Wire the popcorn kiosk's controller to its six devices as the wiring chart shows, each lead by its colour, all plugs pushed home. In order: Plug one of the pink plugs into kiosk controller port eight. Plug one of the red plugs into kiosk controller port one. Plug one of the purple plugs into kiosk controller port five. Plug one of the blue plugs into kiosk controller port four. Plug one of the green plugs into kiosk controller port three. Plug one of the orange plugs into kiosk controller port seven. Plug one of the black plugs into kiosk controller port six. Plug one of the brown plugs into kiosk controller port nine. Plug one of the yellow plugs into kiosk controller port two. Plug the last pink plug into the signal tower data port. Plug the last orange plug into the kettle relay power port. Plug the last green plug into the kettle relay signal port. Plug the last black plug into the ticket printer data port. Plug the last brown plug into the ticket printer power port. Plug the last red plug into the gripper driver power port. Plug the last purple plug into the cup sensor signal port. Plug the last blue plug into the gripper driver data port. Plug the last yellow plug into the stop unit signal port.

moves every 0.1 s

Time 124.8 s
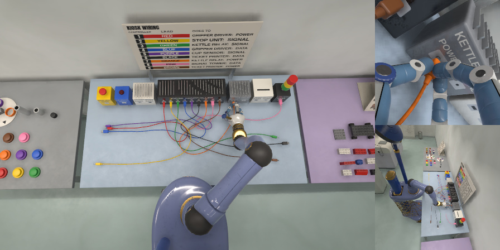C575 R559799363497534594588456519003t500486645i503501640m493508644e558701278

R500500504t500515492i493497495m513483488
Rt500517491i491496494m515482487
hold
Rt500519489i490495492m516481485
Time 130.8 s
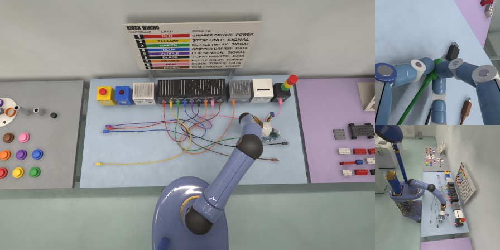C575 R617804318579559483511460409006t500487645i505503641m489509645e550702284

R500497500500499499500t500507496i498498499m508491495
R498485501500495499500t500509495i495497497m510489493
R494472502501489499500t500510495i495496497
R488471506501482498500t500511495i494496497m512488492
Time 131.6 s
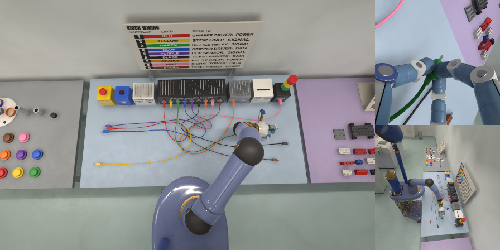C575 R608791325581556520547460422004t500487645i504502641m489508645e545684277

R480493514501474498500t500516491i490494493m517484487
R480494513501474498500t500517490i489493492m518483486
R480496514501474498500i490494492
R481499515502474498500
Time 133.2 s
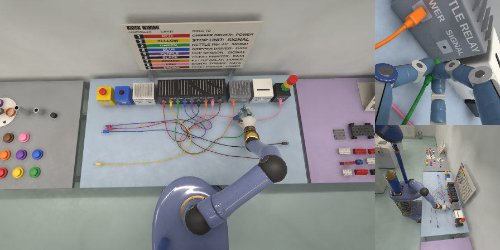C575 R574799357498545589587457523002t500488645i502501640m489508645e568698265

Rt499518489
Rt499515491i496498498m515482487
R501500500t499512493i501501501m511484491
Rt499513493m511484490
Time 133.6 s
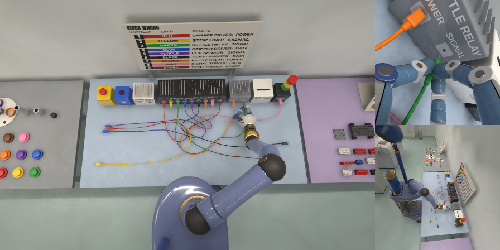C575 R574799358498545589587457523003t500488645i502501640m489508645e568698266

R501500500503500500500t499513493
R501500501506499500500t499513493
R501500504505500500500
R500500506502500500500
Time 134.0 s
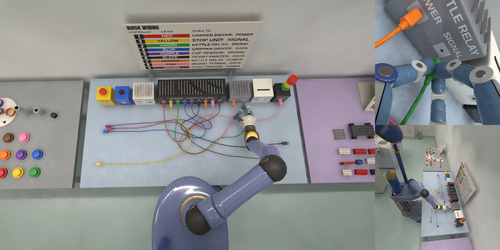C575 R575799359498540592587456521003t500488645i503502641m489508645e569701266

R499500507
R500500506t499513492i501500500
R500500506t499513492m511483489
R500500506t499513493m511483490
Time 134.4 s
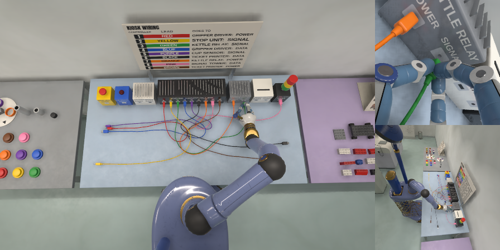C575 R574799362498540592587456521004t500488644i503502641m489508645e569702267

R500500505t499513493
Rt499515492i498498499m514482488
Rt499517490i496497497m516481486
Rt499519489i494496496m518479484
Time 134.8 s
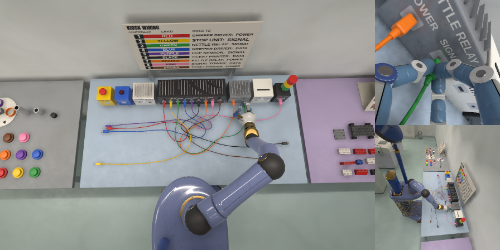C575 R574799363498540592587456521003t500488644i503501640m489508645e569703267

Rt499520488i493496495m520478482
R500500504t499521487i492495495m521478481
R500500508t499521487m521477480
R499500511t498520488
R499501514t498519488i493496495m522477480
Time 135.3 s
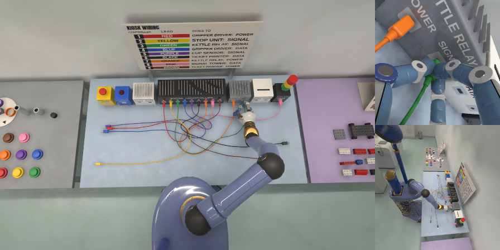C575 R574799364498540592587456521002t500488644i502501640m489507645e568703268

R500501512t498519488m520478481
Rt500518490i486492489m524485482
hold
hold
R500501504t500509496i493496495m513492493
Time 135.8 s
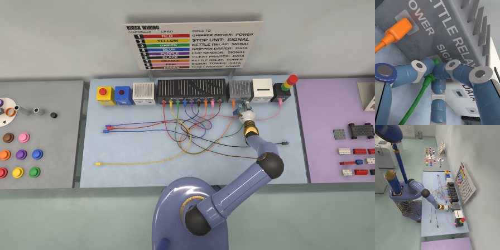C575 R574799365498540592587456521002t500488644i502501640m489508644e568703268

R500501501t500499500i500499500m500499500
R500501501i501500500m499500500
R501501501t500498500i502501500m498500500
R500500500
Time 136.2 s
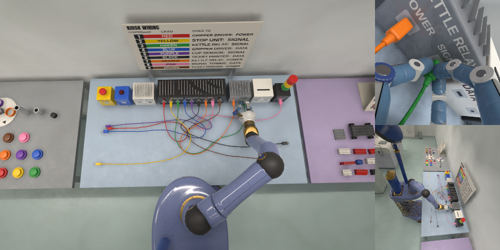C575 R574799365498540592587456521006t500485645i503501640m488509645e568703268

R500498497
R500490491i501501500
R502483484500502500500t500498499i502501500m498500499
R508482476499509500500t500493500i510506503m494502500
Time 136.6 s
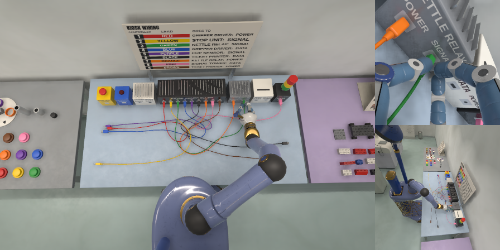C575 R575794360501540592588456519009t500484644i505502640m486509645e568699266

R516485471497517501500t500493501i513508505m494503501
R521490469496523501500t500494502i513508505m494502502
R523494469496526501500t500497502i509505504
R525497469496527501500i505503502m498501501
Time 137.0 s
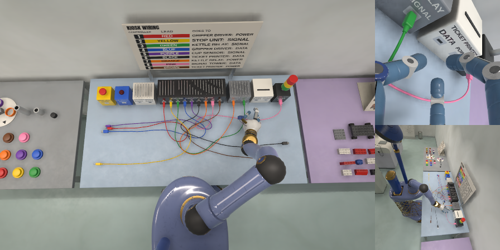C575 R586791346530545584590458491029t500477646i519510646m480511646e563688264

R526498469496528501500
R527499469495528501500
R525501470495528502500
R525502470496528502500
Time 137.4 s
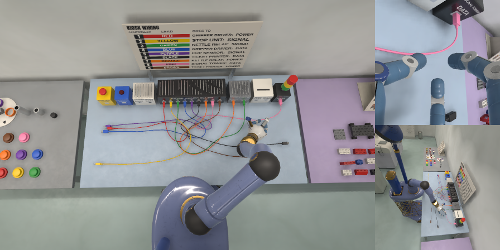C575 R597791334555550566583459462031t500477646i520511646m480512647e556682266

R526504470497528502500
R527506470497528503500
R526508471497528503500
R526509471497528503500
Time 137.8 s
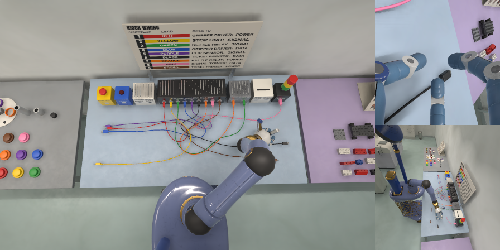C575 R611794318576556534560460431031t500477646i520511646m480512647e553683270

R526511473498527503500
R524520479499521503500
R520526487499514502500
R512518494499507501500
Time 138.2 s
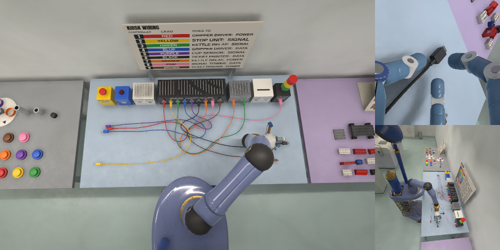C575 R621803309580559512542460418031t500477646i520511646m480512647e555690274

R504506498
hold
R500500500
R502501500500501500500
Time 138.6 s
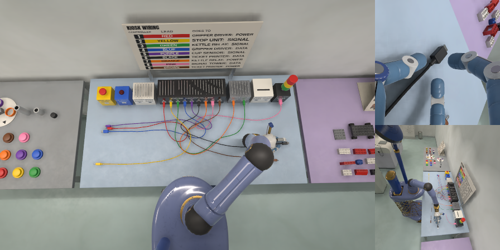C575 R621803309580559511541460418031t500477646i520511646m480512647e555691275

R515507499500503500500e509510499
R527513498500504500500
R525515499
R515513500
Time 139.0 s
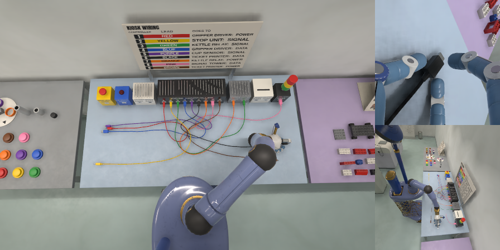C575 R630808309580559508537460416029t500478646i520511646m480512646e559697275

R506508501
Rt500500501i499499500m501498500
Rt500504502i494497501m505495501
R501504499t500501502i497499500m501496500
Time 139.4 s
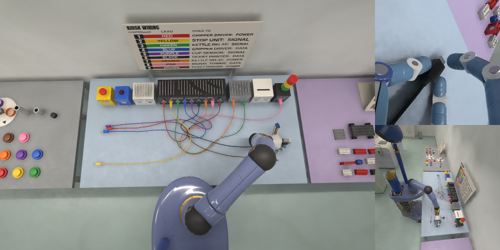C575 R631809309580559508538460416021t500484645i518510647m485512646e560699275

Rt500502500i492496497m505494498
Rt500506497i487492493m511491493
R501500499t500509495i484491491m515489491
R500495499i489493493
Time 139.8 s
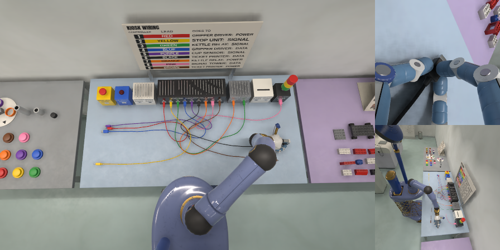C575 R631809309580559508538460416009t500486645i506504641m488511645e560699275

R500489500t500509496i496497498m510489494
R500485501t500507497i501501501m506491496
R500490500m506490496
R500496500
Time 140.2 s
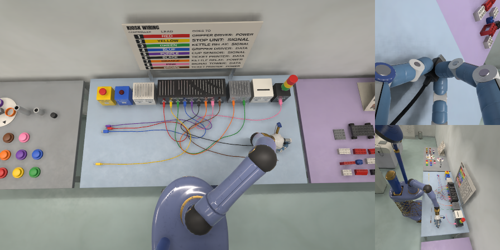C575 R631804309580559508538460416009t500485645i505503641m488511645e559695274

R500499500i501500501
Rt500505498i502501501m503491497
R499497500
R497483501500495500500t500506497i499500500m505490496
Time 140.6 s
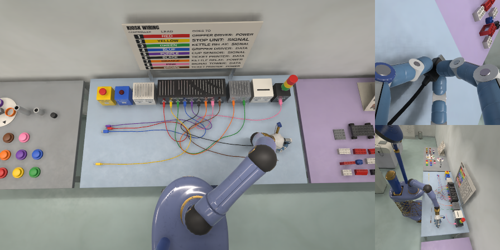C575 R631803309580559509539460417010t500485645i507504642m487510645e559694273

R493469504501489499500t500507497
R487470512501482498500t500508496i497498499m507490495
R481479520501476498500t500510495i496497497m510489493
R478485525501473498500t500512494i494496496m512487492e506486479
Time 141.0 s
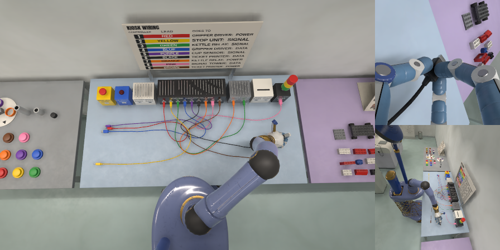C575 R624792316576557533560460431008t500485645i504502640m488510645e556684267

R477488526502472497500t500514493i493496495m514486490e510491479
R478491527502472497500t500516492i492496495m517485488
R477494528503472498500t500517490i491495493m519483486
R477498528503472499500
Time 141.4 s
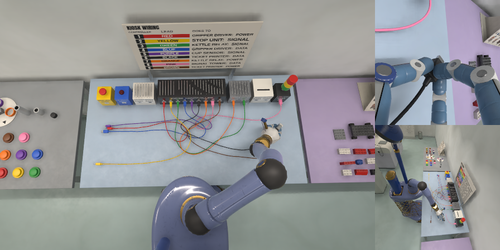C575 R615788327562553558579458455006t500486645i503502640m488510645e560681260

R478501527503471499500i492495494
R478504527503472500500
R478507528504472501500
R478509529505471501500
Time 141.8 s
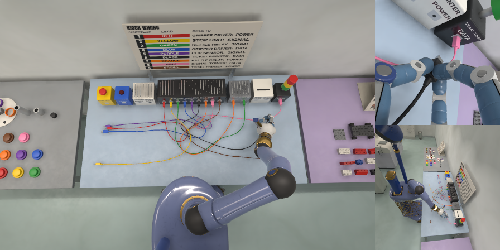C575 R603790340533550580590459488005t500486644i502501639m488510645e569687253

R478511529505472501500
R480515530504474501500i494495496m519482486
R483518531503478501500
R490517529502486501500
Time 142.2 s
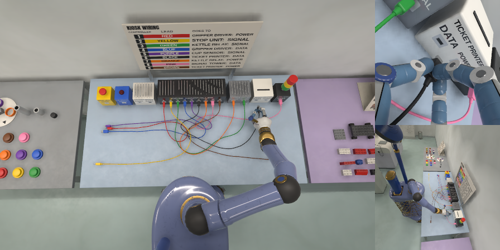C575 R592796355499546589589460522005t500486644i502501639m488510646e580703248

R496513524
R499508514m519481485
hold
R500500500t500514492i497497498m516482487
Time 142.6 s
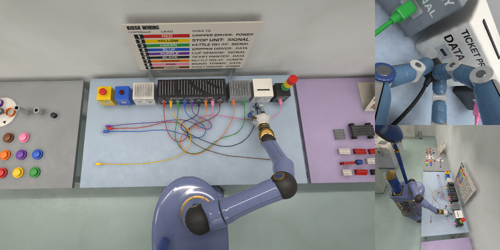C575 R592799360497545589589460524005t500486644i502501639m488510646e581710251

Rt500511495i502499501m511484491
R500500502t500511494
R501499505502500499500
R501499508503501498500
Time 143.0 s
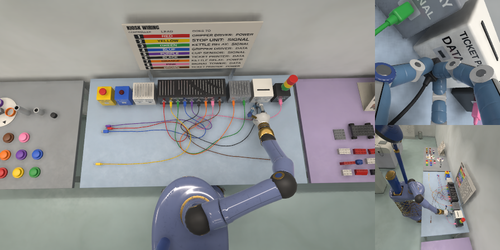C575 R592799361497544590588459523006t500486645i503500640m488510646e581710251

R500500509i499500500
R500500507
R500500507
R500499507t500513493i499500499m512483490
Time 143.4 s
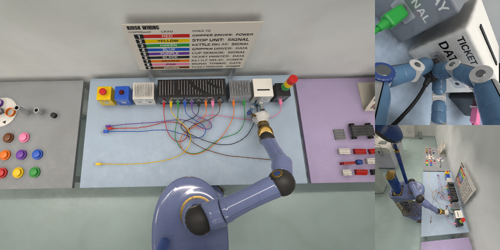C575 R592799364498543590588458522006t500486645i503500640m487510646e580712253

R500499506t500515492i497499498m515482488
Rt500517491i495498497m517481486
Rt500518490i494497496m518480485
R500500504
Rt500519489i493496495m519479483
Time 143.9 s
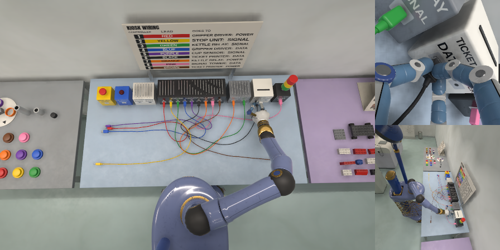C575 R592799364498543590588458522005t500486644i502500639m488509645e580712254

R500500506t500520488i492496494m521478482
R500501508
R500501511
R500501512
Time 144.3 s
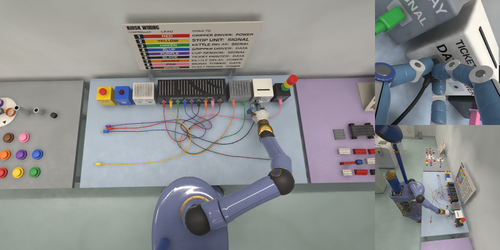C575 R592799366498543590588458522005t500486644i502500639m487509645e580713255

R500501509t500518490i489494491m525484482
hold
hold
R500501505t500510495i494497496m513491492
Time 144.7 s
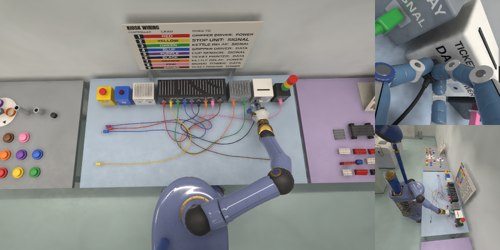C575 R592799366498543590588458522005t500486644i502500639m488510645e579713255

R500501502t500499500i500499500m500499500
R500501501i501500500m499500500
Rt500498500i502501500m499500500
R500501500t500498500m498500500
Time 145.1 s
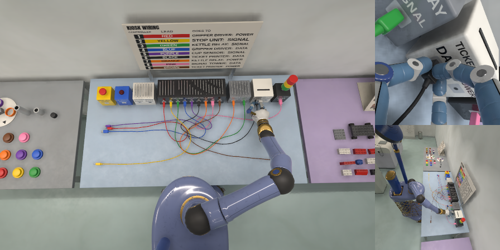C575 R592799366498543590588458522009t500484644i503501639m486511646e580712255

R500498498i502501500
R500490491
R500481483500501500500t500498500i502501500m498500499
R499481473499509500500t500499500i502501501
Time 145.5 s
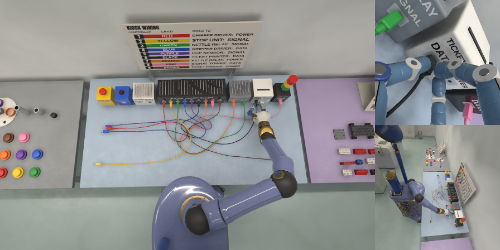C575 R592795362499543590588458521012t500482644i504501639m485511645e580708252

R500486465498518501500t500497501i510506504m497501500
R501492462497524501500t500496502i512508506m496501501
R503496461496527500500t500496502i512508506
R503497462496528500500t500497501i509506504m497500501
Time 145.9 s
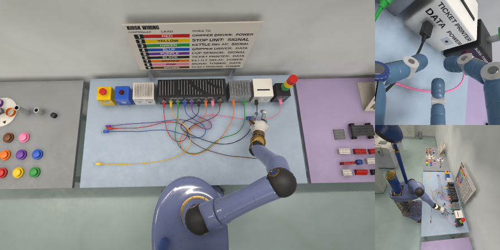C575 R594791344531547583591459489026t500478646i516509645m481512646e572691253

R503497461496528500500
R503499461496528500500t500499500i503502501
R503501462496529501500
R502502463497529501500
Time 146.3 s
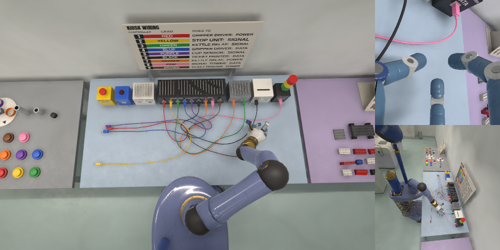C575 R597791327560551562580460456031t500477646i520512646m479512646e562683259

R502503463497529501500
R502505463497529502500
R502505463498529502500
R503506463498529502500
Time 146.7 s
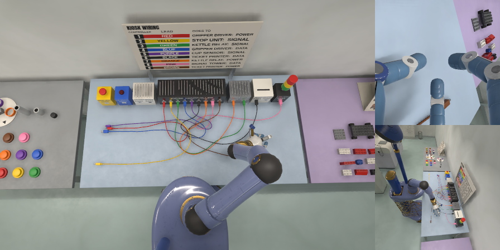C575 R599793309578555531557460428031t500477646i520512646m479512646e557682264

R503508463498529503500
R503508464499528503500e502507504
R504510465499527503500
R507519472499522502500
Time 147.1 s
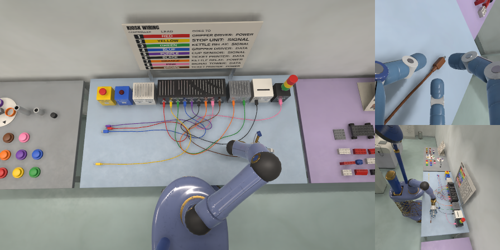C575 R601797292581559499527461412031t500477646i520512646m479512646e558684266

R510525481499516501500
R507519490
R503507497500503500500
hold
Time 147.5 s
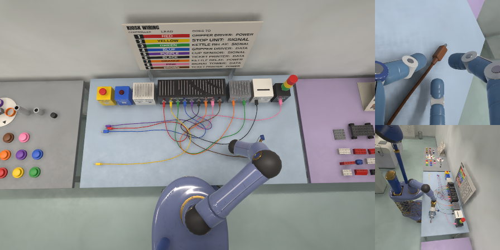C575 R604803288580559490518460410031t500477646i520512646m479512646e561690268

hold
R516506494500497500500t500501500i499499500m502499500
R530512488500495500500t500503499i497498499m503498499
R527514490500496501500t500501500i499500500m501500500e516511489
